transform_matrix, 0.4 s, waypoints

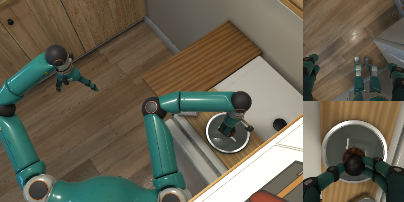R 418 -433 940, 0 0 -100, -77 64 0, 31, tips 0 -24 144, 12 24 146, -12 24 146. L 495 184 1064, 0 0 -100, 0 -100 0, 126, tips 0 75 145, 12 -74 147, -12 -74 147. Base. Camera -41 -253 2141, 42 11 -90, 10 -99 -8
right matrix: -0.637 -0.771 -0.001 0.418 -0.771 0.637 0.001 -0.433 0.000 0.001 -1.000 0.940; gripper: 0.031; thumb: 0.000 -0.024 0.144; index: 0.012 0.024 0.146; middle: -0.012 0.024 0.146
left matrix: 1.000 0.001 0.000 0.495 0.001 -1.000 -0.001 0.184 0.000 0.001 -1.000 1.064; gripper: 0.126; thumb: 0.000 0.075 0.145; index: 0.012 -0.074 0.147; middle: -0.012 -0.074 0.147
base: 0.000 0.000 0.000

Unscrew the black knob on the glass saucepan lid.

right matrix: 0.223 -0.975 -0.001 0.418 -0.975 -0.223 0.001 -0.432 -0.001 0.001 -1.000 0.937; gripper: 0.016; thumb: 0.000 0.002 0.134; index: 0.012 0.003 0.138; middle: -0.012 0.005 0.140
